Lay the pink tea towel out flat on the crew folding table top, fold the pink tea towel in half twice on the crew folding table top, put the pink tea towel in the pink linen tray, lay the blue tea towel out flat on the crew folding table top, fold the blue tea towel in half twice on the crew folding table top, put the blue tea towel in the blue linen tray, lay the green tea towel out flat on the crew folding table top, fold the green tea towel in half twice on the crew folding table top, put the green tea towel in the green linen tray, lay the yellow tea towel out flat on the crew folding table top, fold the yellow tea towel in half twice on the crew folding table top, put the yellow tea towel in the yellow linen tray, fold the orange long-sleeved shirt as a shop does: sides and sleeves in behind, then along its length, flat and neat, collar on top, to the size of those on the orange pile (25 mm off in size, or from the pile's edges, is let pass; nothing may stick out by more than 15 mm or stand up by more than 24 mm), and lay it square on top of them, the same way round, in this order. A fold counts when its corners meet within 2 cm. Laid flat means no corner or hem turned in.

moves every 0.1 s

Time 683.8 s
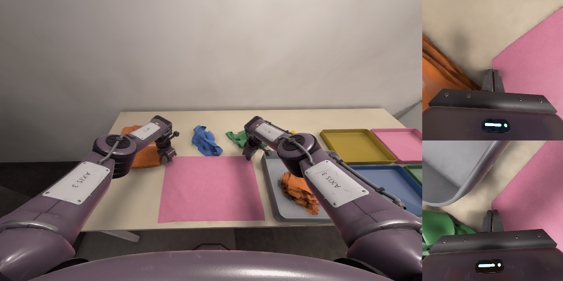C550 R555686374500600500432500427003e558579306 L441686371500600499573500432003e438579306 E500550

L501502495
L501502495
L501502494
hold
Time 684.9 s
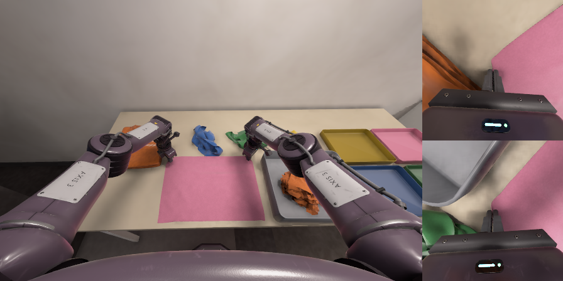C550 R555686373500600500432500427003e559579306 L441686370500600499573500432002e435578306 E500550

R500492494500498500500 L499493495
R500486494500497500500 L500487494500502500500
R501483492500496500500 L500484491500504500500
R500483488500495500500 L500483489500505500500
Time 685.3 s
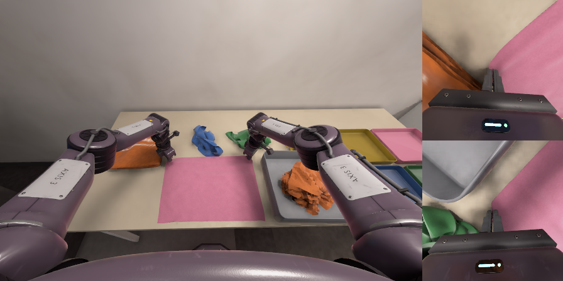C550 R555681371500600500435500424003e568572307 L441681368500600500571500429002e426574305 E500550

R500483483500493500500 L500483485500508500500
R500482479500490500500 L501482481500511500500
R500480476500487500500 L501481477500512500500e475479495
R499480475500486500500 L501480475500513500500
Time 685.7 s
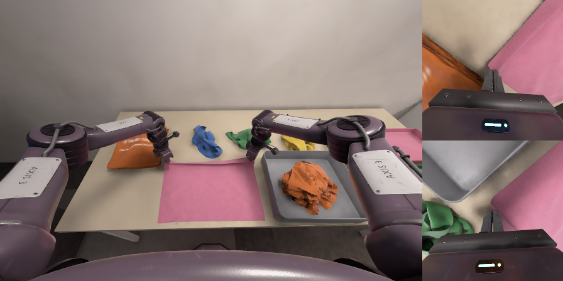C550 R555673363500600501447501415003e583563306 L441673360499600500560500420002e413566303 E500550

R500481475499486500500e519477495 L502481475500514500500
R500482475499486500500 L502482476499514500500
R500481475500486500500 L502482476499514500500
R500482474500486501500 L501482475500515500500
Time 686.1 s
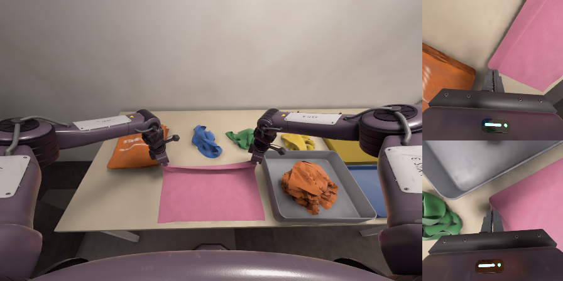C550 R555663353501600501466501406003e593553303 L442664350500600500541500409002e403559299 E500550

R501483473499486500500 L501483473500515500500
R501483474499485500500 L501483474500515500500
R501483474500485500500 L502483475499515500500e488485491
R501485473500485500500 L502484474499515500500
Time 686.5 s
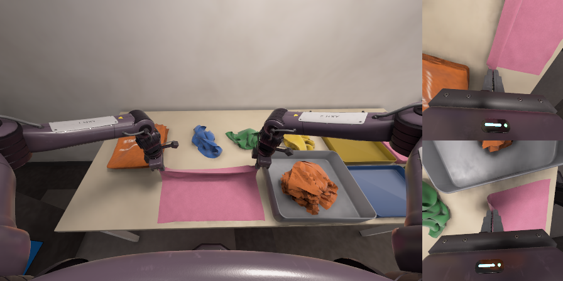C550 R555656343500600500485500401003e601547298 L443657341500600500522500403002e396553294 E500550

R501489473500485500500 L502488474500515500500
R501494473499485500500 L501494474500515500500
R501503472499485500500 L501502473499515500500
R501511472500485500500e509507492 L501509474500515500500
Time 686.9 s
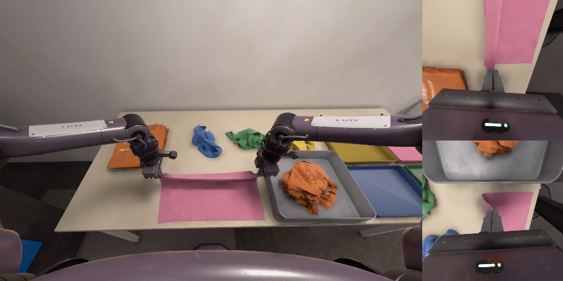C550 R555652332500600500509500400003e606545293 L444652330500600500499500400002e391551290 E500550

R501515472500485500500e509509493 L501514474500515499500e495501495
R500516473500485500500e508512493 L501516474500516500500
R500517473500485500500e508513493 L502516473500516500500
R500517473500485500500e507511493 L502517473500515500500
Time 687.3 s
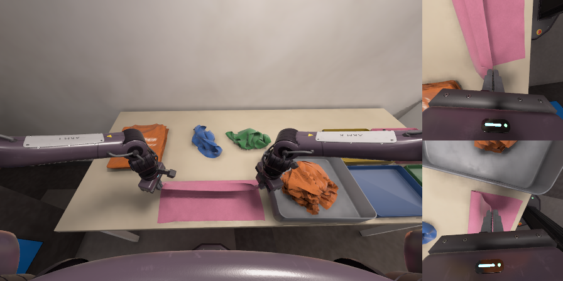C550 R556659318500600500534500406003e611550289 L444659317500600500473500404002e388553287 E500550

R500516476500486500500 L501517476500513500500
R501519477500487500500 L500519478500513500500
R501519478500488500500e504510495 L500519479500512500500
R501519479500488500500e505514493 L501519479500512500500
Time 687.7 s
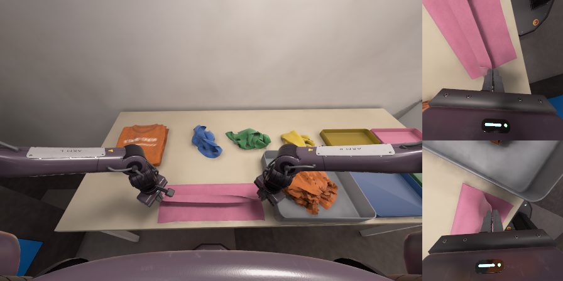C550 R556666310500600500550500414003e612555287 L445666309500600500457500410002e388556286 E500550

R501520479500488500500e504514494 L502519479500512500500
R501520479500489500500e504514493 L501519480500512499500
R500518482501490500500e504513493 L501517483500510499500e497512494
R500517484501491500500e502511496 L500517485500508500500e497514494
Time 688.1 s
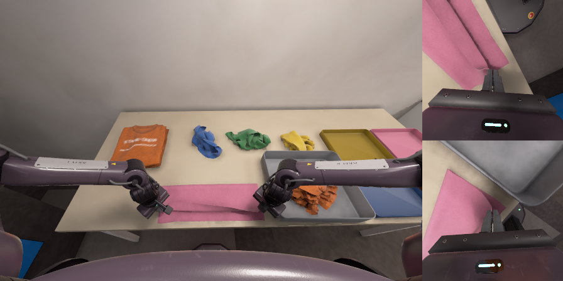C550 R556676300500600500566500425003e614562285 L445675299500600499440500420002e387561285 E500550

R500515488500494500500 L499516488500507500500e500509498
R500513492500496500500 L500513492500505500500e502505500
R500513494500497500500e499506499 L501512493500503500500e501506499
R501512495500497500500e501508496 L501511494501503500500e500507498
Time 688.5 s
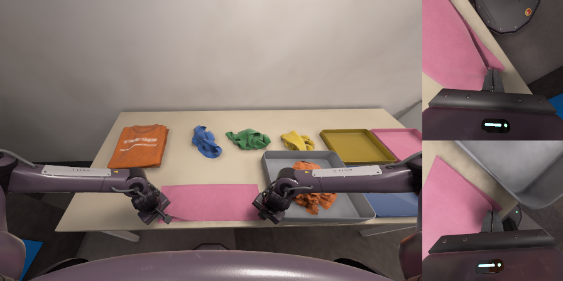C550 R556682296500600500572500430003e613566284 L445681295500600499434499425002e388566284 E500550

R500508496e502507495 L501508495e499506497
R500505497500499500500e502504496 L500505497500501500500e498504497
Le499502498
hold
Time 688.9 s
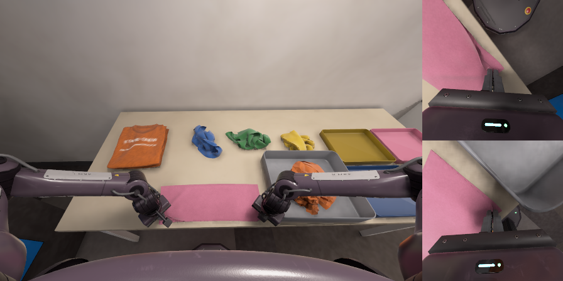C550 R556684296500600500573500432003e614568283 L445683294500600500433500426002e387568283 E500550

hold
R500501499
R500501499
R500502500 L500501500
hold
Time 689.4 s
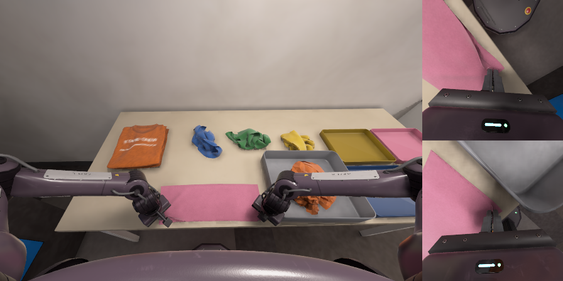C550 R556684296500600500573500432003e614568283 L445683295500600500433500426002e387568283 E500550

R500501500
hold
hold
R501502499 L500504496
L500507494
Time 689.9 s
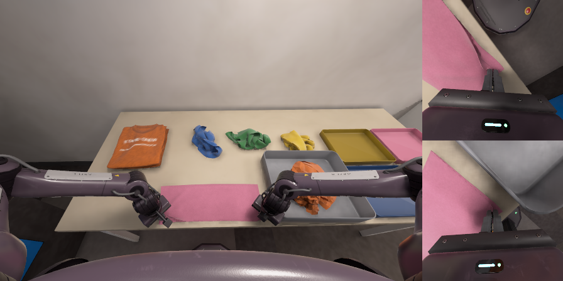C550 R556684296500600500573500432003e614568283 L445683294500600499433499426002e387568283 E500550

L500506495
hold
hold
hold
R500501499500499500506 L500501499500500500514
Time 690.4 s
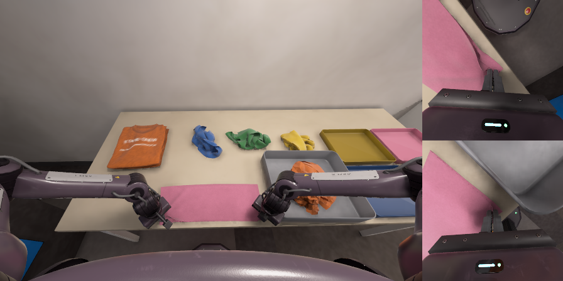C550 R556684296500600500573500432003e614568283 L445685293500600500432500426002e387569283 E500550

L500501499500500500506
L500501498
hold
R501501499501501500514
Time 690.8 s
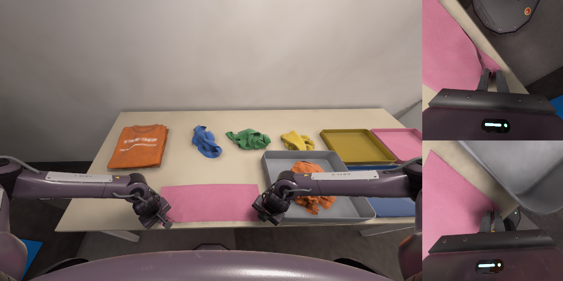C550 R556684296500600500574500432014e614568283 L445685293500600499432500426013e387569283 E500550

L499501499
R501501497500500500509 L498501498500501500520
R502501497 L498501498
R503501496 L497501497
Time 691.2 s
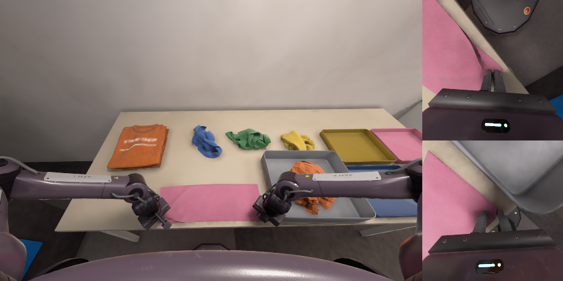C550 R557684295500600500573500432026e614568282 L445685292500600499432499427006e387569282 E500550

R504500494 L496500494
R506499493 L494499493
R507497493 L494497493
R506490494 L496490494
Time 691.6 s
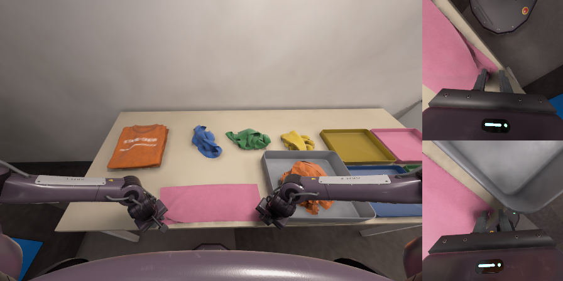C550 R560683292500600500573500432026e617567279 L442683290500600499432499427026e385568280 E500550

R504482496 L496482495
R503479497 L497478496
R503480498 L498481497
R502487498 L499488498
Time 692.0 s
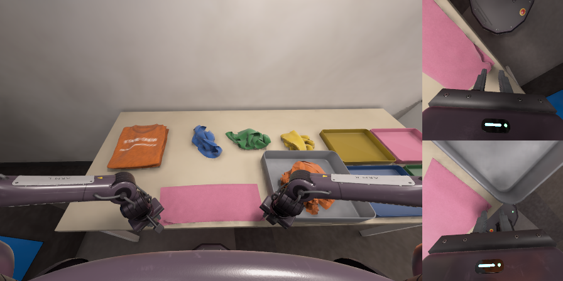C550 R561674292500600501573500432026e621563275 L441674289500600500432500427026e381564276 E500550

R500495499 L500495498
R500500499
hold
hold
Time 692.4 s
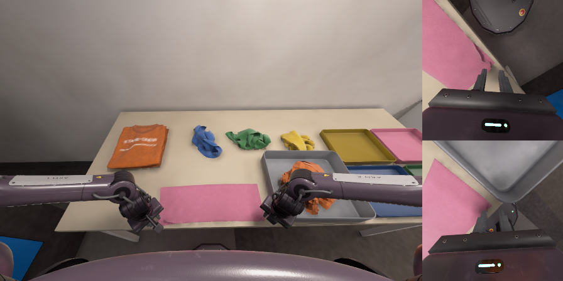C550 R561673292500600500573500432026e621562274 L441673289500600499432499427026e381563275 E500550

R497504502500500500494 L503503501500500500493
R492507505500500500482 L507506503500500500481
R487510509 L511509507
R484512511500500500474 L513512509501500500474
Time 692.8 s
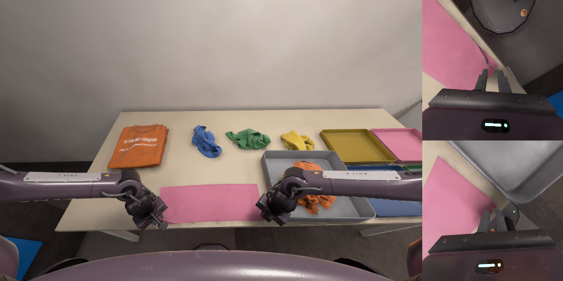C550 R558675294500600500573500432013e618564279 L444675291500600499432499427022e383565279 E500550

R487514509 L510514508
R491515506 L506514504e510504511
R496515502e492504509 L503515500
R500514499 L499514498
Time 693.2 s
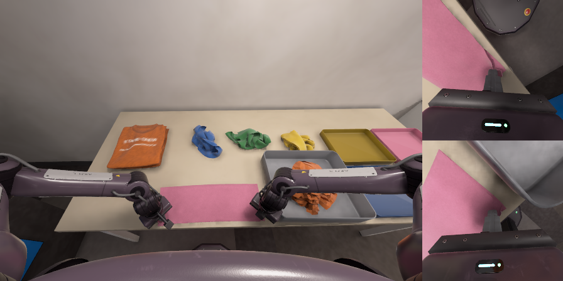C550 R554682297500600500573500432000e613568284 L447682292500600500432500427000e388568283 E500550

R502510496 L497511496
R504507495 L495508496500499500500
R505504494 L495504495
R506502494 L494502494
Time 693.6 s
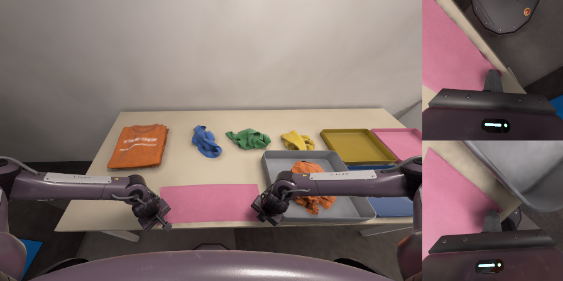C550 R555684296500600500573500432000e613569284 L446684291500600500432500426000e387569282 E500550

R506502494 L495502493
R506503494 L495502493
R505504495 L496503494
R504504496 L497504496
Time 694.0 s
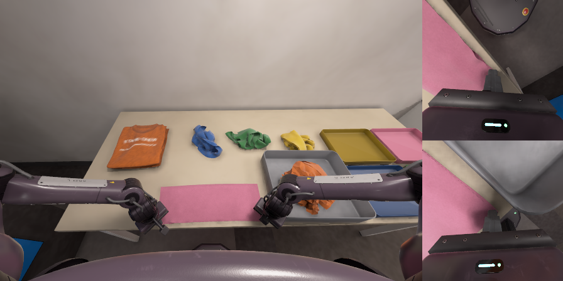C550 R558685293500600500573500432000e615568282 L443685289500600500432500426000e385569280 E500550

R503504497 L498503497
L498503498
L498503498
hold
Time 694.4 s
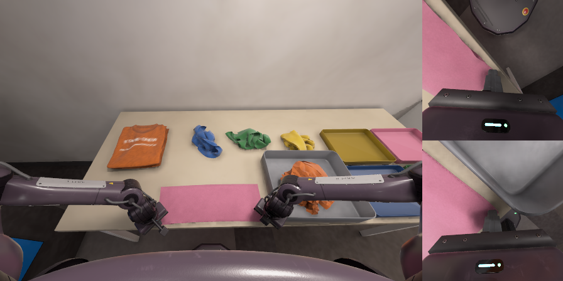C550 R558685293500600501573500432000e615568281 L443685288500600500432500426000e385569280 E500550

hold
R502501497 L499501499
R502497497500500500515 L499497499500500500515
R500489499 L500489499
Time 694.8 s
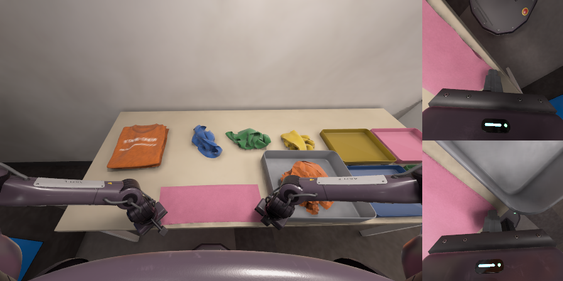C550 R559684292500600500573500432000e616568280 L443684288500600500432500426000e384568279 E500550

R499480500500500500530 L501481499500500500530
R500477500 L500478499
R500479499 L499480499
R500486499 L499486499
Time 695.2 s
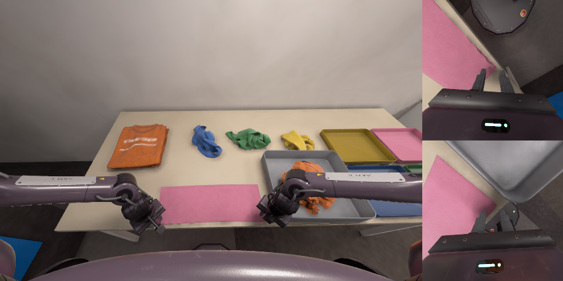C550 R558674293500600501573501432030e619564278 L443675288500600500432500426030e382564276 E500550

R500493500 L500493499
R500498499 L501497500
R500500499 L500500500
hold
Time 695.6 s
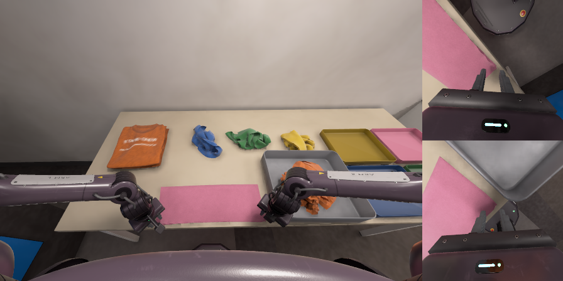C550 R559673293500600500573500432030e619563277 L443673288500600500432500426030e381563276 E500550

hold
hold
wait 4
R499501499500502500500 L501500501500501500500
R497500500500505500504 L503498503500502500504
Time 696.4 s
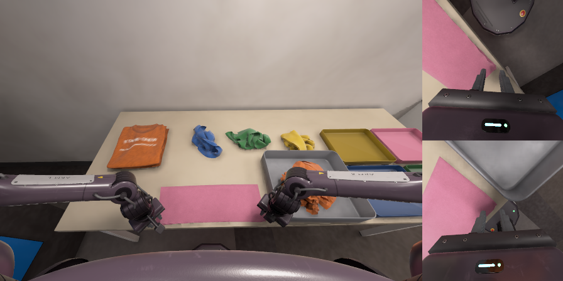C550 R558673293500600500572500431030e619563277 L443673289500600500432500427030e381563276 E500550

R495498500500510500500 L506497507500503500500
R494497500500514500500e497498506 L509496511500503500500e509495514
R494496500500517500500 L510495513500504500500
R493496500500518500500 L511494514500505500500
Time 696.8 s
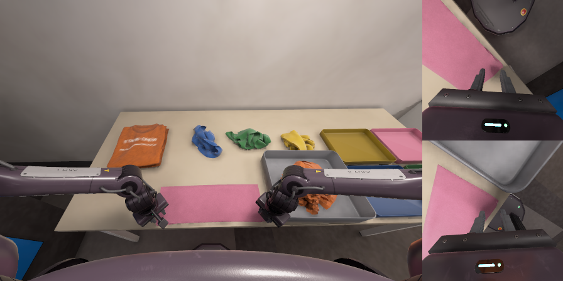C550 R556671293500600500558500418034e618563279 L446671293500600499428500430034e384562281 E500550

R493496499500518500500 L511494514500505500500
R493495499500517500500 L510494513500504500500
R492495500500518500500 L510494513500504500500
R491496500500518500505 L510493514501504500505
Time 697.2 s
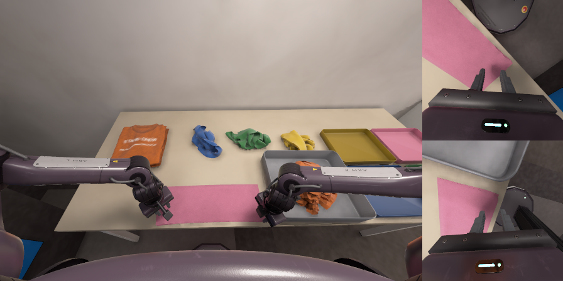C550 R553669294500600500533500406034e617564281 L451668299500600499424500435034e388561286 E500550

R491496500500518500500 L509493514501505500500
R492496500500518500503 L509494513500505500503
R492496499500518500500 L509494513500504500500
R493495499500518500500e495498506 L510494512500505500504
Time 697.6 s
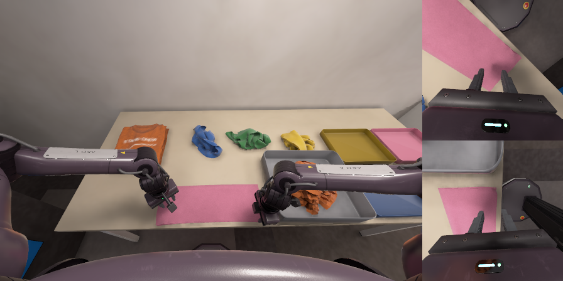C550 R549667294500600500506500400039e615565282 L455665305500600500419500441039e392560290 E500550

R493495500500518500500e495497507 L510495512500505500500
R492495500500517500503 L510495513500504500500
R491495499500517500500 L510494513500504500500
R491496499500518500500 L511494513500505500500
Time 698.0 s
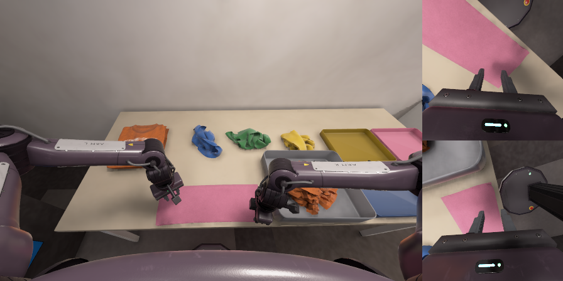C550 R546664294500600500482500402037e613565285 L459662311500600499416500446038e397559294 E500550

R491499499500518500500 L516497512500506500500
R490500500500518500500 L522500510500506500500
R490502499500518500500 L527502509501507500500
R489503499500518500500 L530504508501508500505e529500517
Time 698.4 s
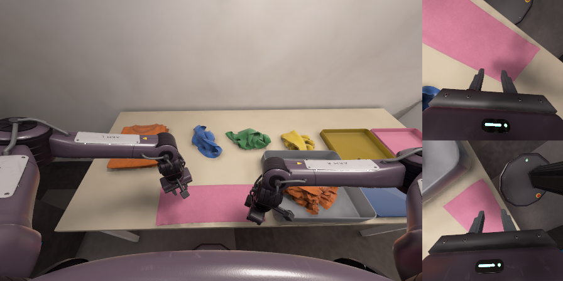C550 R541664294500600500453500412039e610568288 L468661317500600500411500455038e405559300 E500550

R489503499500518500500 L531505507500508500500e530500516
R490502499500518500500 L531505507500507500500e530502514
R490502499500517500500 L531505507500507500500e530503512
R490503499500517500500 L532504507500508500505e531502511
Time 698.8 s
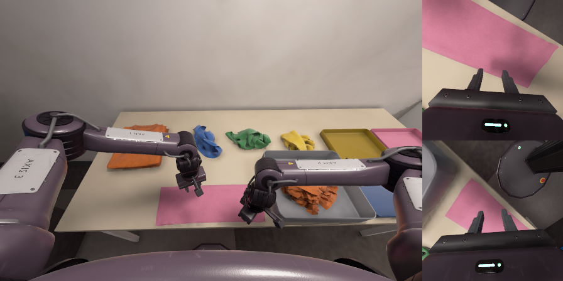C550 R537665294500600500431500428040e606571290 L482663320500600499406499465043e419561307 E500550

R489503499500518500500 L532504508500508499497
R490503499500518500500 L532504508501508499500
R489503499501518500500 L533504508501507500500
R489503498501518500500e490502506 L532504507500507500507
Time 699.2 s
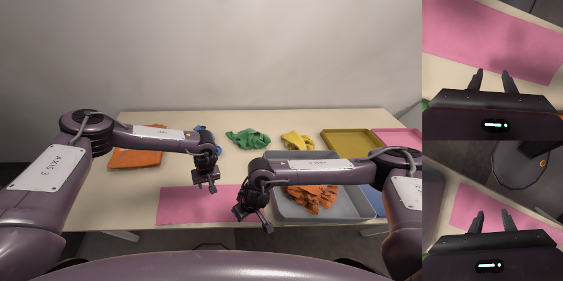C550 R533665294500600500416500446040e602574292 L495664323500600499403500476043e433563310 E500550

R489503498500518500500 L531505507500508500500
R489503500500518500500 L531505508501508500500
R489503500500518500500 L531505508501508499500
R489503500500517500500 L531503508500507499500
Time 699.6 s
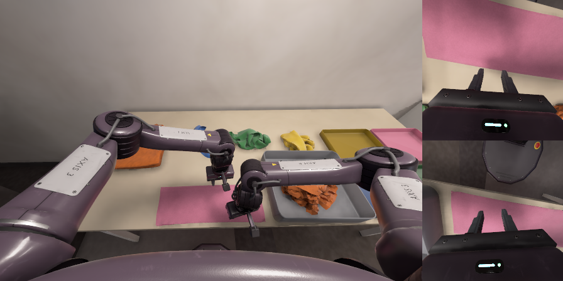C550 R528667293500600500403500475040e597577294 L511667328500600500401500489040e448565310 E500550

R489503500500517500500 L530503507500507500500
R490502499500515500500 L527503507501507500500
R493502498500511500500 L519502505501505500500
R495502499500507500500 L510501502500503500500
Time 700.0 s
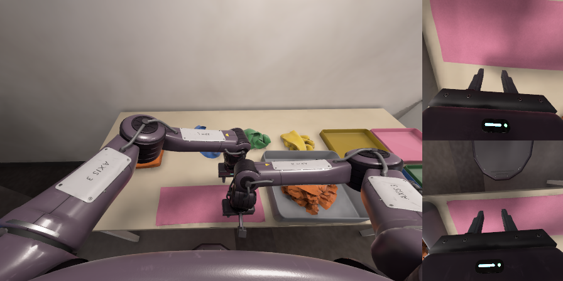C550 R524668293500600500400500497040e594579295 L522668331500600500400500498040e461566308 E500550

R496501499 L504501500
hold
hold
hold
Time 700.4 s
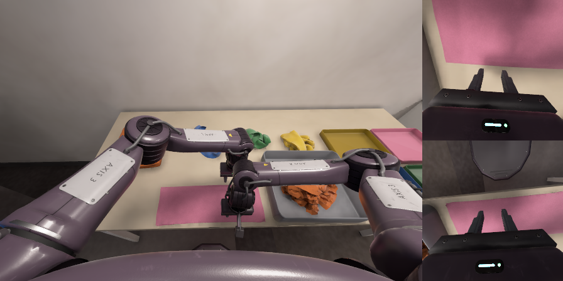C550 R523668293500600500400500499040e593580296 L523668331500600499400500500040e463566308 E500550

hold
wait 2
L498500499
hold
hold
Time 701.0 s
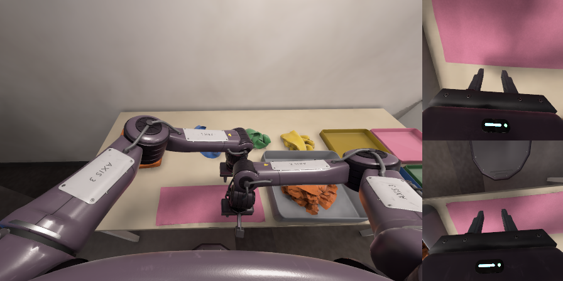C550 R523668293500600500400500499040e593580295 L523668331500600499400500499040e462566308 E500550

L499501499
hold
B500497500
B500487500
B500474499
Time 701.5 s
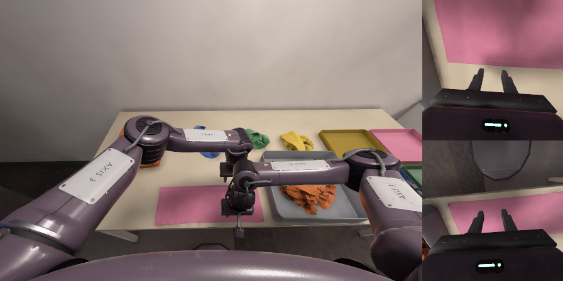C550 R524668293500600500400500499040e594580295 L524668331500600499400500499040e463566308 E500550

B500462499
B500454499
R503501500 B500452499
B500455500
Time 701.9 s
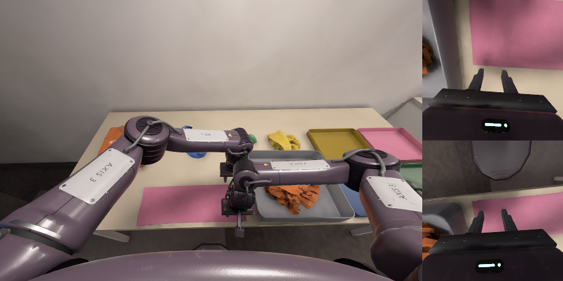C550 R522668294499600500400499499040e589579295 L522668331499600499400499500040e458566308 E500550

B500463500
B500474499
B500487500
hold
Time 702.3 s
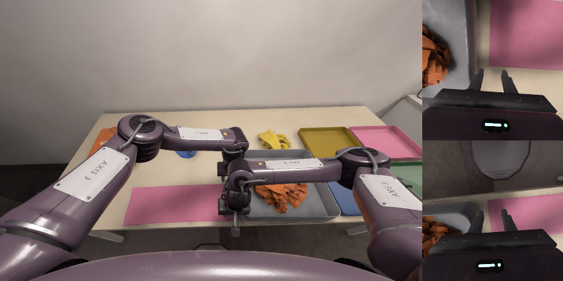C550 R518668294500600500400500499040e585580298 L518668332499600499400499499040e454565310 E500550

L495501500500500499500
hold
hold
L502500497
